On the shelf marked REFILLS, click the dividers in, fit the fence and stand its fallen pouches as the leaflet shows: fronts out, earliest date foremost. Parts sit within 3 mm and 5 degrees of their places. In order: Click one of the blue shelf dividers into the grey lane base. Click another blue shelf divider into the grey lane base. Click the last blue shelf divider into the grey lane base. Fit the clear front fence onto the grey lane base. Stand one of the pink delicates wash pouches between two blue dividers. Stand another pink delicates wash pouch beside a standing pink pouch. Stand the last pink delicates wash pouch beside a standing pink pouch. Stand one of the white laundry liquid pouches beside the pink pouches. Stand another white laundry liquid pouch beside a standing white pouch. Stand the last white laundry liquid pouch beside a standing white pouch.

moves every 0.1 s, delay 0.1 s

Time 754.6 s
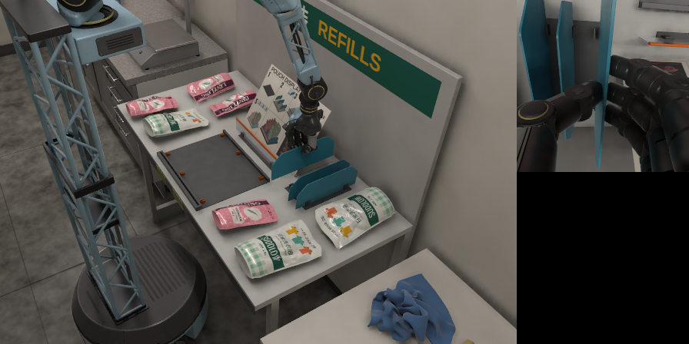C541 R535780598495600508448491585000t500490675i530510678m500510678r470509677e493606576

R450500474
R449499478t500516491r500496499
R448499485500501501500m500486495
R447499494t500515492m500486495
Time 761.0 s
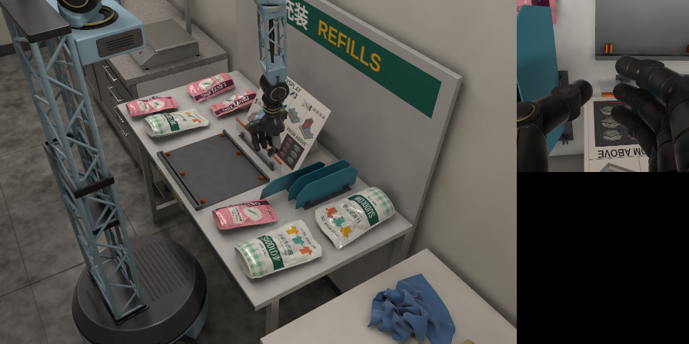C541 R508784602494599509450489586022t500477676i530521678m500521678r470521678e493601583

R544511479
R536511484
R526508491499500499500
R516505495
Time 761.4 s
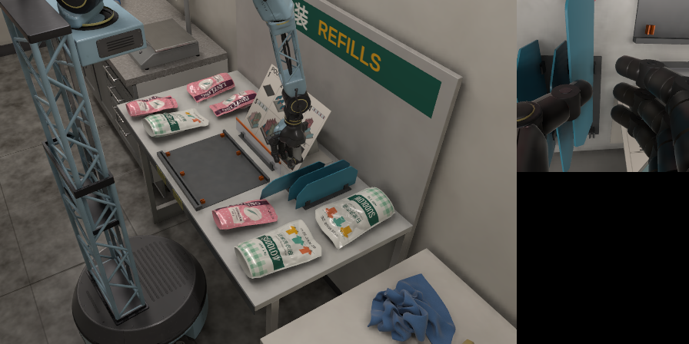C541 R526789593494599509450490586022t500477676i530521678m500521678r470521678e493610573

R506502498
R501501499
hold
hold
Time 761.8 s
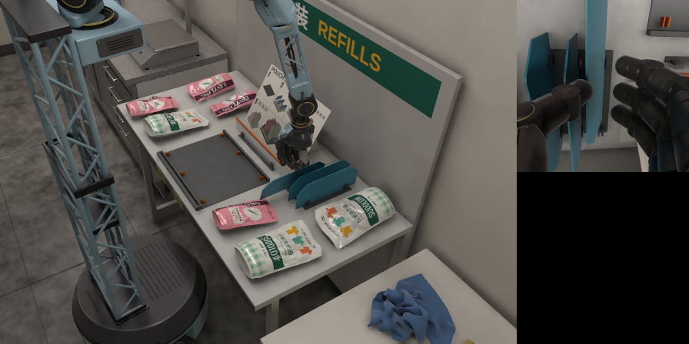C541 R530790591495600508450491586022t500477676i530521678m500521678r470521678e494613573

hold
hold
R498501496
R496502492
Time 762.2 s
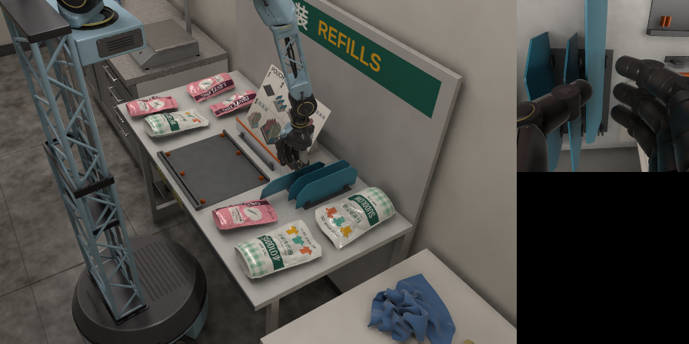C541 R530790591495600508450491586022t500477676i530521678m500521678r470521678e494613573

R493504486501500501500
R492506482
R491511483502500501500
R492514489
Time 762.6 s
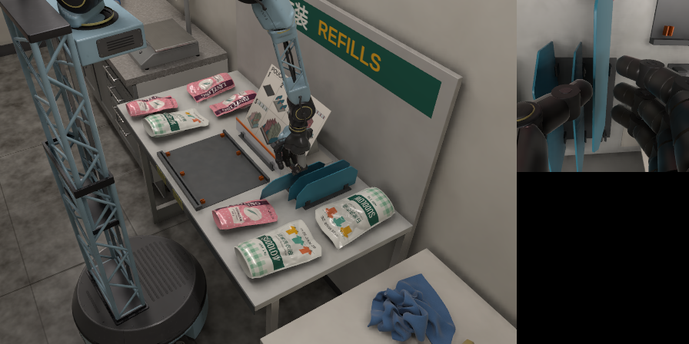C541 R527792586494599508450490586022t500477676i530521678m500521678r470521678e493614568

R494516496
R497514501501500500500
R499512503
R500510502
